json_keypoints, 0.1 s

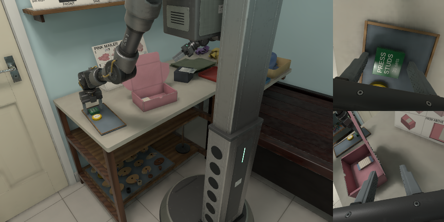R 540 -206 207, 35 77 -53, 88 -46 -9, 44. L 576 365 30, 17 -2 -99, -7 -100 0, 76. Base. Camera -575 685 676, 69 -50 -52, -60 -80 -3
{"right": {"points": [498.2, -298.5, 270.3, 511.7, -191.0, 209.6, 568.2, -220.5, 203.6]}, "left": {"points": [555.6, 367.3, 148.4, 572.8, 317.6, 30.3, 579.5, 413.2, 30.0]}, "base": [0.0, 0.0, 0.000]}

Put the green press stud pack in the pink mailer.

{"right": {"points": [498.1, -298.7, 270.3, 511.5, -191.2, 209.6, 568.0, -220.6, 203.6]}, "left": {"points": [555.2, 367.3, 145.5, 572.6, 317.7, 27.4, 579.2, 413.3, 27.2]}}
